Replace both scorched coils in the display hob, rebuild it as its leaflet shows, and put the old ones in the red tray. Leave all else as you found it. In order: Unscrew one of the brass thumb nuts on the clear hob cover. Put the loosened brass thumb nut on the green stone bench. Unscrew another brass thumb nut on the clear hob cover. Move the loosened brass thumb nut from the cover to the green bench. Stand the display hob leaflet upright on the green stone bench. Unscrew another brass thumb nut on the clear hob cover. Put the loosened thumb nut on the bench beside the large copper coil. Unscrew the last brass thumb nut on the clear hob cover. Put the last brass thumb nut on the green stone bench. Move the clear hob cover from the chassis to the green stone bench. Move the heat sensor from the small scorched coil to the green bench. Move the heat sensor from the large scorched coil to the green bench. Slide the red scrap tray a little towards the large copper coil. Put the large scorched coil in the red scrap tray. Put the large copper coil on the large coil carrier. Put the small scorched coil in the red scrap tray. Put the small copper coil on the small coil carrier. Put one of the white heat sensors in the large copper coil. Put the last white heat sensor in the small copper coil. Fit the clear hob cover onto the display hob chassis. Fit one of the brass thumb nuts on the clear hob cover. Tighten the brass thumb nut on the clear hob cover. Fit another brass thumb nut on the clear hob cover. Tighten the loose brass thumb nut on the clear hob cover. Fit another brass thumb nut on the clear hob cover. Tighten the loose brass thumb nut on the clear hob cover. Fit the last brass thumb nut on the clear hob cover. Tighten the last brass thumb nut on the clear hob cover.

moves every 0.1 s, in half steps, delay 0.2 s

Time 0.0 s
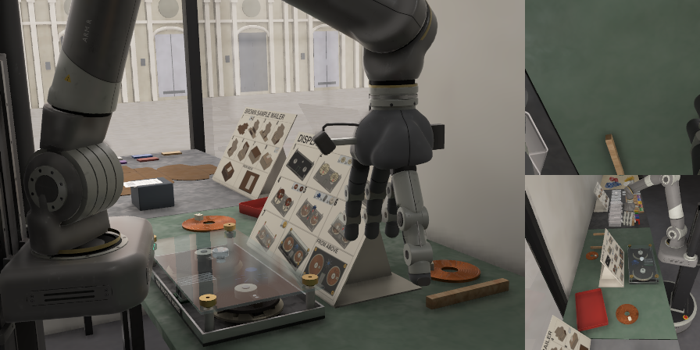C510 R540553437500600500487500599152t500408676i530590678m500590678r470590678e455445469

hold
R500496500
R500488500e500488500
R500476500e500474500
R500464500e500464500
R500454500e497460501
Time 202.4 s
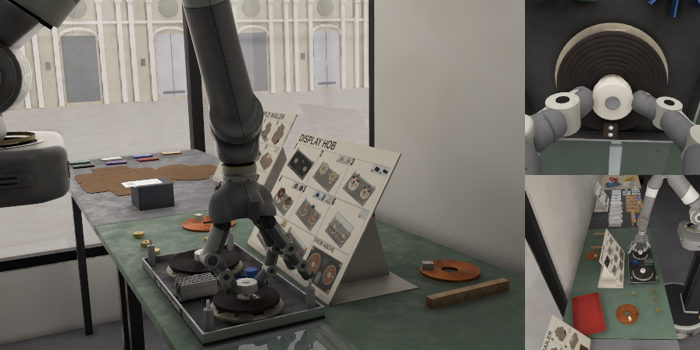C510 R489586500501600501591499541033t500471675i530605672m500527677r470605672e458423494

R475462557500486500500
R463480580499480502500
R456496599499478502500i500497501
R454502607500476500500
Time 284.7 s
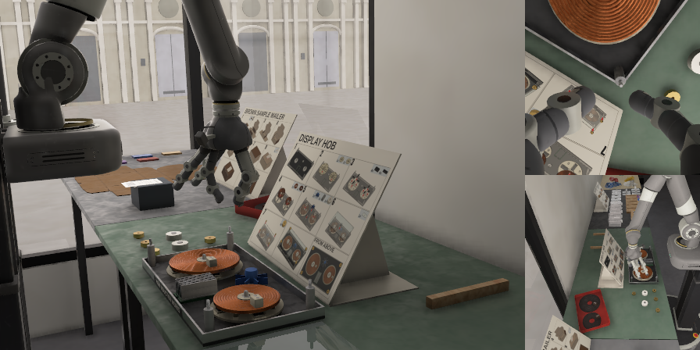C510 R476566581498600501416498554031t500472676i530624657m500526678r470623658e442409551

R468516556499488497500
R482524531
R494526513502498501500
R499516502502498501500
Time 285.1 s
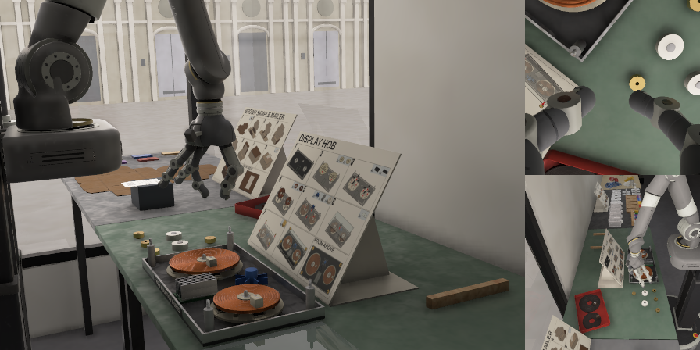C510 R468569594500600499411500546031t500472676i530624657m500526678r470623659e441410560

R501504498
hold
hold
B499500501
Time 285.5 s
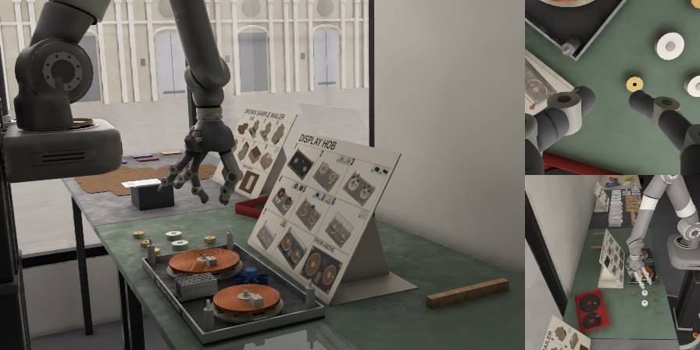C510 R468570594500600500411500545031t500472676i530624657m500526678r470623659e443412561

B492500505
B478500512
B464499521
R492498498 B452499528
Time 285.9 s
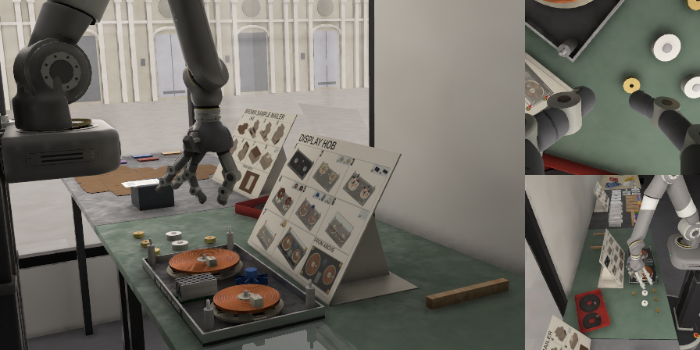C510 R464571594499600500410499544031t500472676i530624657m500526678r470623659e438412561

B446499530
B444498532
B447498531
B454499525
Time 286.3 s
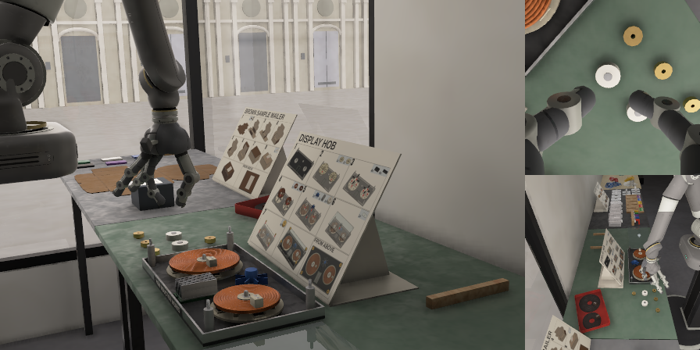C510 R432571592500600500406500534031t500472676i530624657m500526678r470623659e414412557

B466499518
B481500512
hold
hold
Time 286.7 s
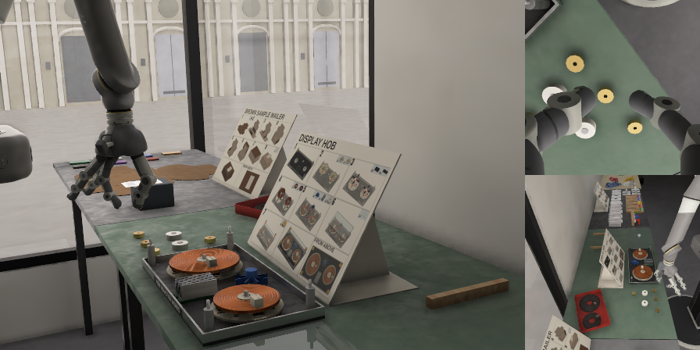C510 R417570589500600500404500530031t500472676i530624657m500526678r470623659e398412552

hold
hold
hold
hold
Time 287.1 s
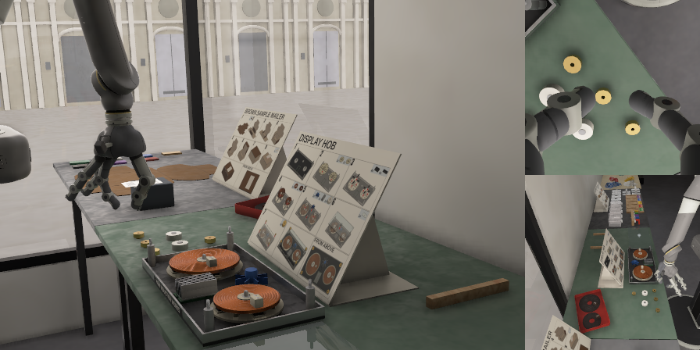C510 R417570589500600500404500530031t500472676i530624657m500526678r470623659e398412552

R511506514500508500500t500497500m500504500
R521512530500518500500t500489500m500511500
R534522548500528500500t500490500m500510500
R545528562500536500500
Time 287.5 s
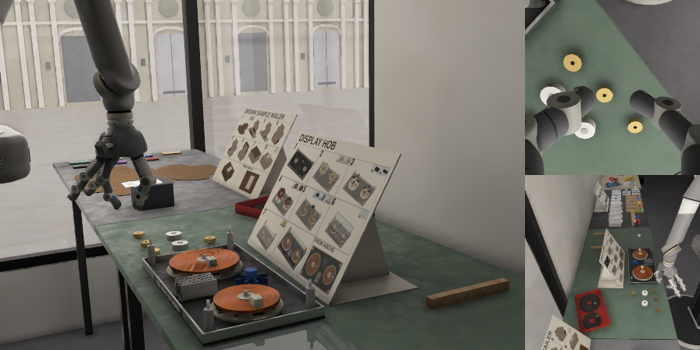C510 R419572592500600500407500536038t500468676i530624657m500530678r470623659e399413555

R556532576500544500500
R559536584500550500500
R554538576501544498500
R543536561501536498500
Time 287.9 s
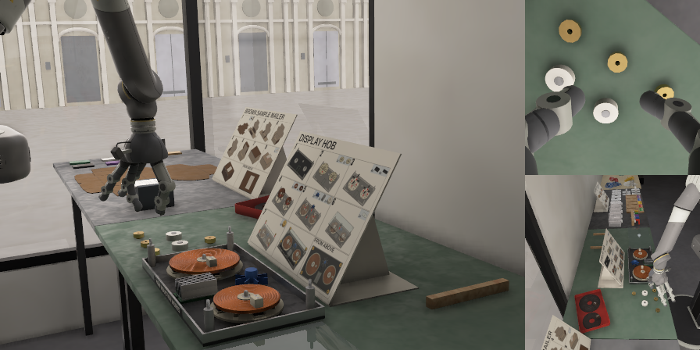C510 R433580611499600499426500568051t500462676i530624657m500537678r470623659e406424567

R526532537501522498500
R513530515503508499500
R503518504503502499500
hold
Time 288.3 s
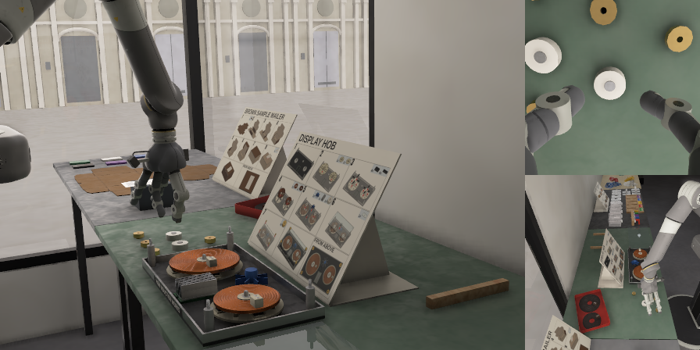C510 R438587617499600499437500577052t500462676i530624657m500537678r470623659e410433576

hold
hold
hold
R504516500
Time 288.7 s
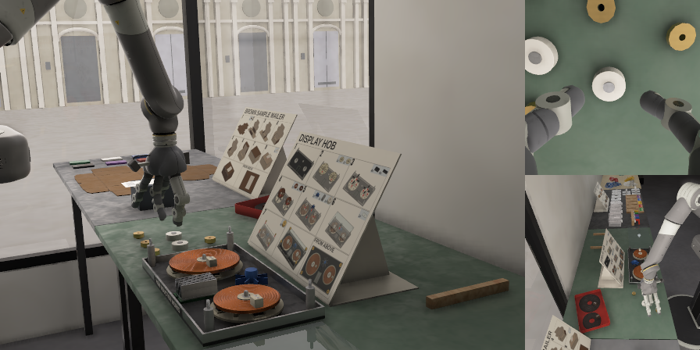C510 R438587618500600500437500578052t500462676i530624657m500537678r470623659e410433576

R508530502
R508536502
R504534500
R503528499
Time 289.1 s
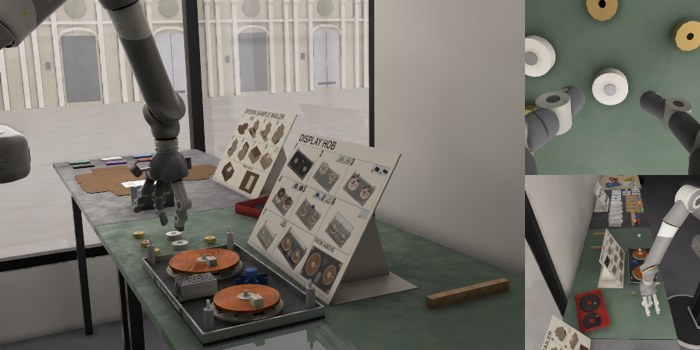C510 R439593618500600500437500578052t500462676i530624657m500537678r470623659e412437578

R500522500
R500512500
hold
hold
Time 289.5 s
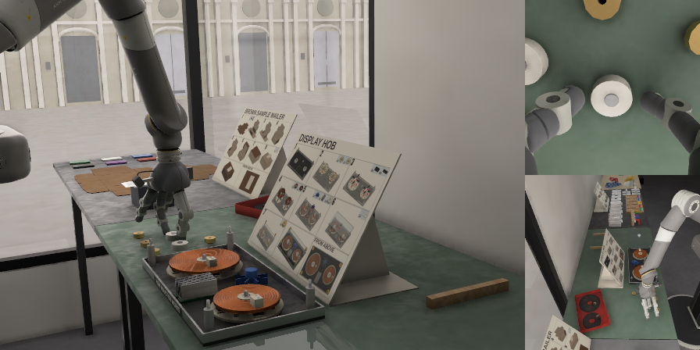C510 R439598618500600500437500578052t500462676i530624657m500537678r470623659e414441580

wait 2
Rt500509500m500492500r500502498
R500500500t500502500m500497500
Rt500507499i500496504m500490498r500499500
Rt500505500i500501500m500495500r500503498
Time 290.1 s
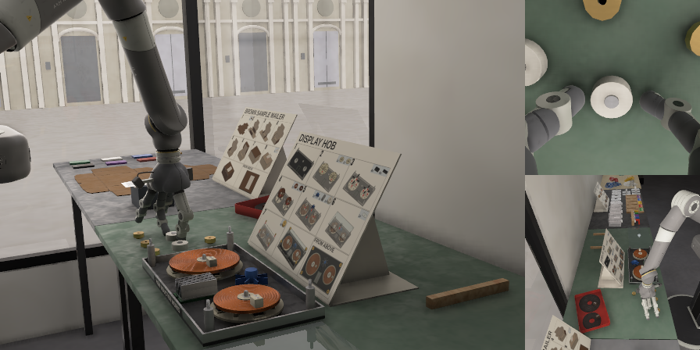C510 R439598618500600500437500578045t500465676i530624657m500533678r470622659e414441580

hold
Rt500501500i500501499
Rt500505498i500498501m500490497r500501499
Rt500511497i500495504m500482494r500496504
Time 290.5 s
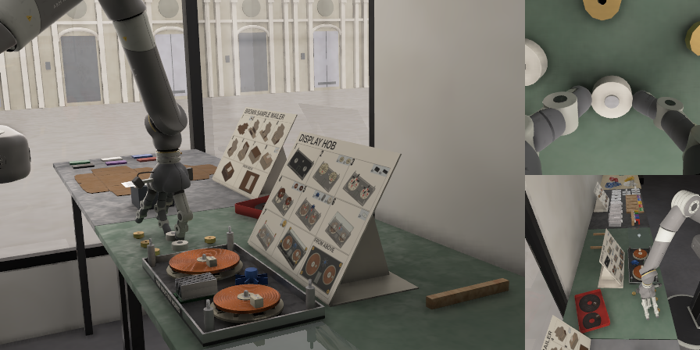C510 R439598618500600500437500578037t500469676i530624658m500529678r470622659e414441580

Rt500514496i500493506m500479493r500492507
Ri500494505m500481493r500491507
R500494500t500515496i500495504m500479493r500492506
R500486500i500495503r500493505
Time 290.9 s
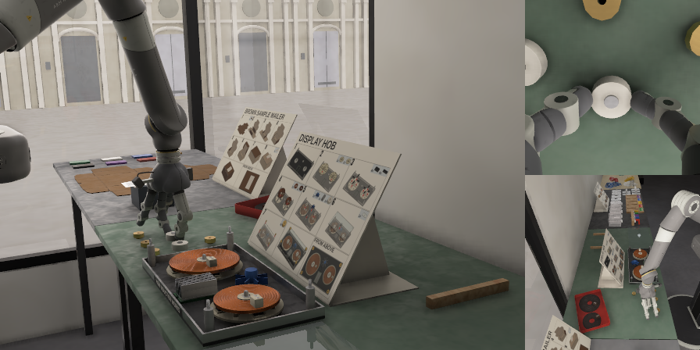C510 R439598618500600500437500578034t500469676i530615666m500526677r470617664e414441580

R502472496500502500500i500496503r500493504
R504458491500506500500
R512452470500522500500i500501499r500495503e481460475
R522456442500546500500r500493504e484458470
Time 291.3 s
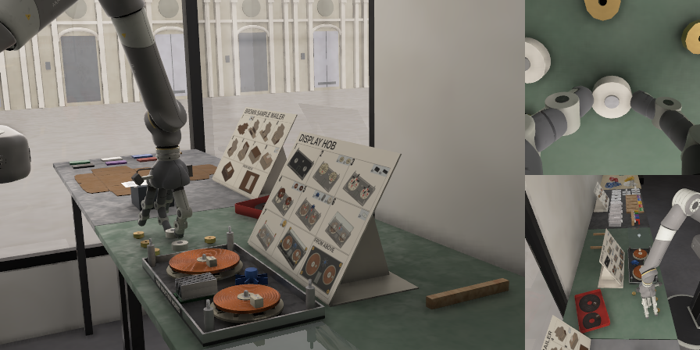C510 R440593617500600500438500578033t500470676i530607671m500527677r470607670e412436577

R532464420500564500500e492462461
R541472402500578500500e501468458
R542478396500584500500e507472459
R541480393500586500500r500498501e509476460
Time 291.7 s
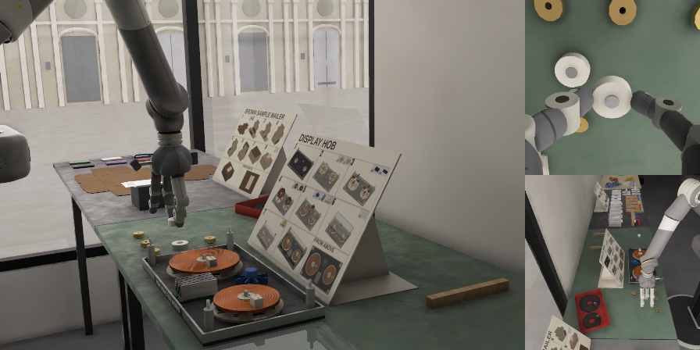C510 R445584603500600501472500596033t500470676i530603673m500527677r470600674e410428569

R541482393499586502500
R543480394499584502500
R543480394497582501500
R539482397498582499500
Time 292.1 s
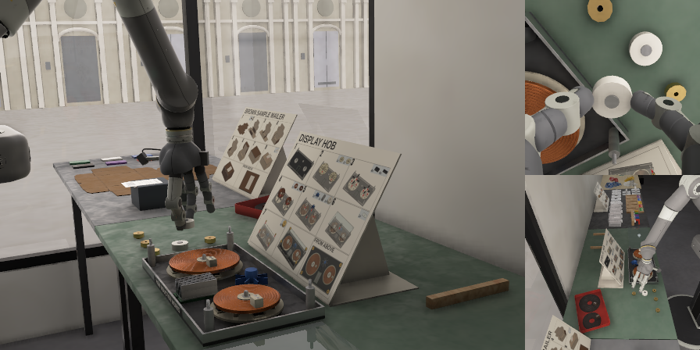C510 R454580580500600501538499592033t500470676i530603674m500527677r470599675e412423559

R536490408500574500500
R531504424500560500500
R522518446498542499500
R510526476498520499500
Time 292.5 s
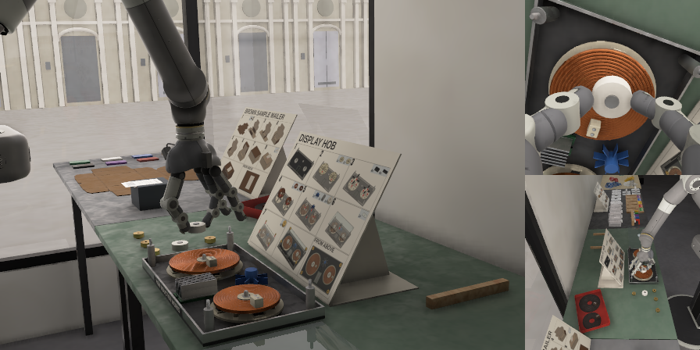C510 R463577558500600501584499555033t500470676i530603674m500527677r470598675e416422553

R504522493
R501510498500500500500
hold
R499500502
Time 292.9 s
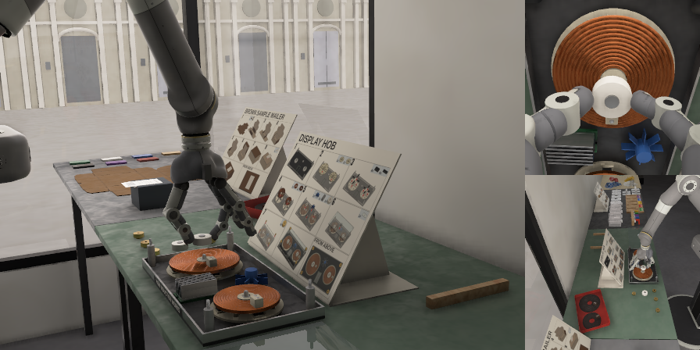C510 R465582553501600500591500542033t500470676i530603674m500527677r470598675e419425553

hold
hold
R501510498
R503518499
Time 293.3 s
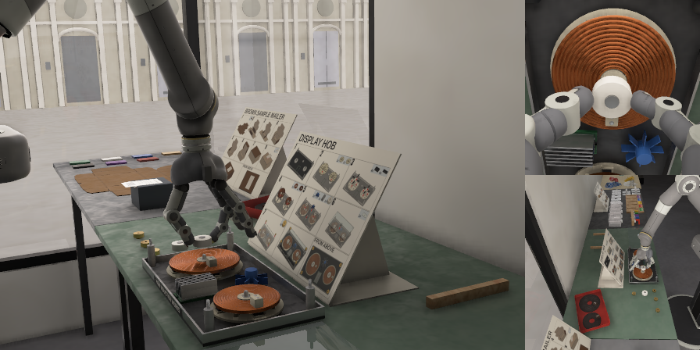C510 R465582553500600500591500542033t500470676i530603674m500527677r470598675e419425553

R503520499
R503518499
hold
R500502500
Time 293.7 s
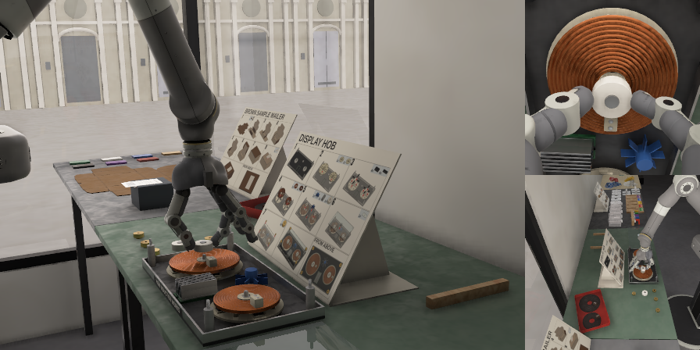C510 R465585552500600500591500542033t500470676i530603674m500527677r470598675e423427553

hold
hold
Rt500516495m500475491r500499500
R500500500499500497500t500517494m500473490
R500502500t500518494r500498500
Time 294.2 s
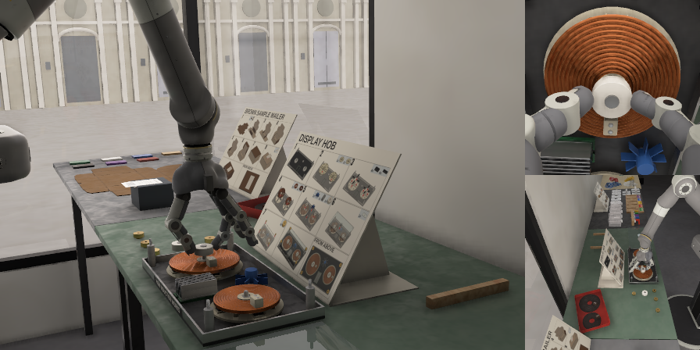C510 R466586552500600500591500542033t500470676i530603674m500527677r470598675e423428553

R500504500r500497501
R500508500
R500508500
R500508500
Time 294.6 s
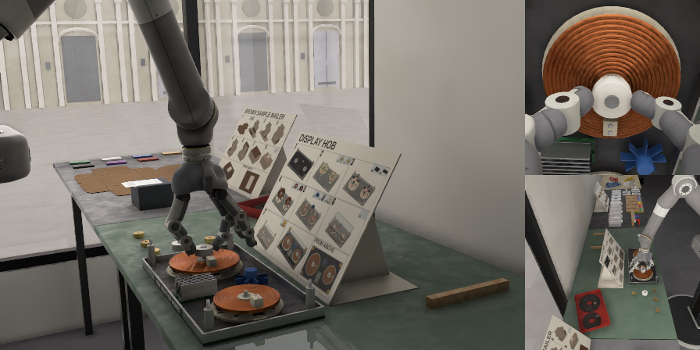C510 R466587552502600500591499542033t500470675i530603674m500527677r470595676e423428554

R500508500
R500508500
hold
hold
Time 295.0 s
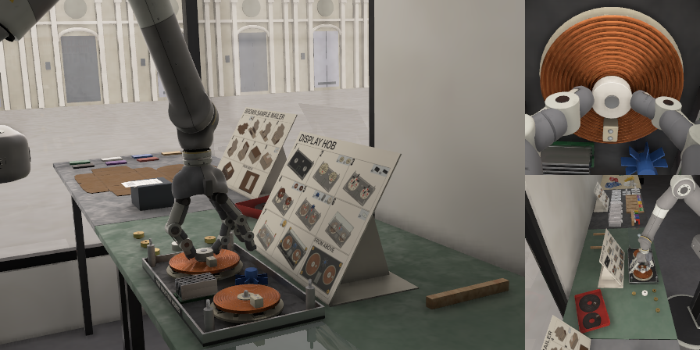C510 R466589553501600500591499542033t500470675i530603674m500527677r470595676e425429554

R500506500
R500510500
R500512500
R500514500m500472489
R500514500
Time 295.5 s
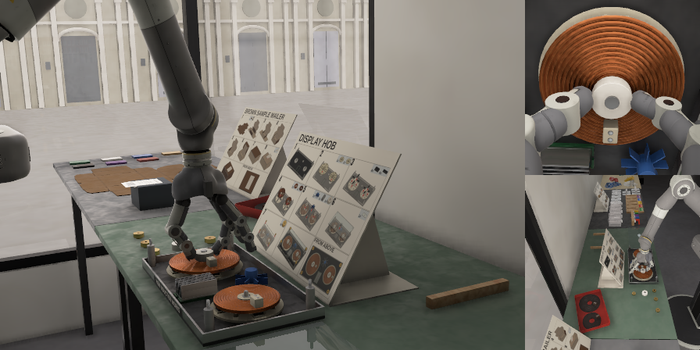C510 R465589553502600500591499542033t500471675i530603674m500527677r470595676e425430554

hold
R500512500t500520494m500470489
Rt500520493m500470488
hold
R500508500
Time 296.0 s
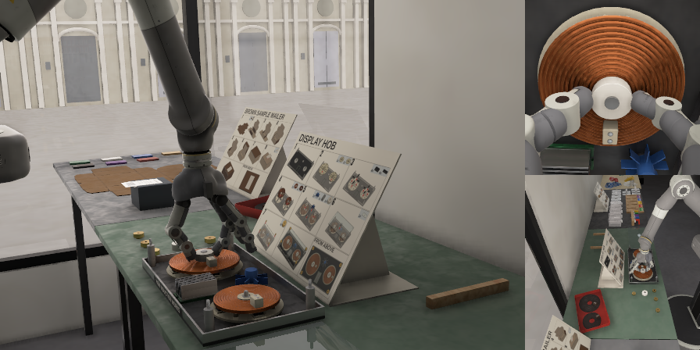C510 R466590553502600500591499542033t500470675i530603674m500526677r470595676e425430554

R500502500
R500498500t500521493m500468488
R500496500
R500496500t500519494m500472489
Rt500513496i500504497m500480493r500498501
hold
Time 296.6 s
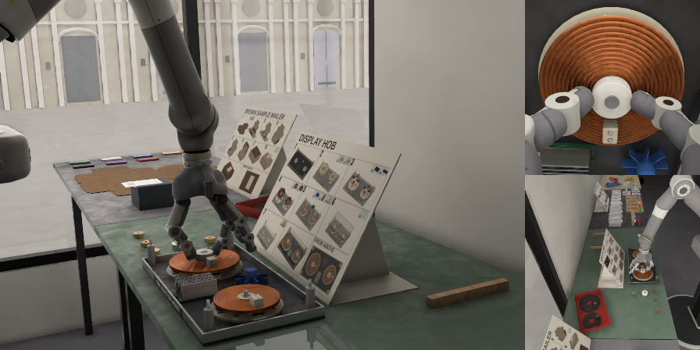C510 R466589553502600500591499542033t500470675i530602674m500527678r470594677e425430554

Rt500515496i500505497m500478493r500499500
Rt500512497i500505497m500482494
Rt500504499i500502499m500494498r500501500
Rt500499500i500498501m500501500
Rt500498500m500502500
Rt500497500m500503500
Rt500496500i500498501m500504500
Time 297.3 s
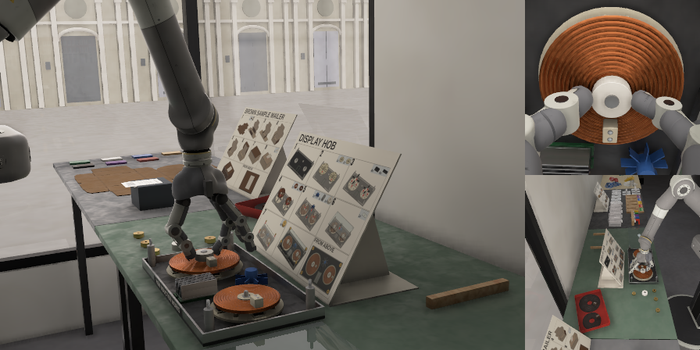C510 R466589553502600500591499542037t500468676i530602674m500529678r470594677e425429554

Rt500493500i500511493m500507500r500515492
Rt500495500i500517488r500522487
Ri500515489r500522486
Ri500510492r500516489
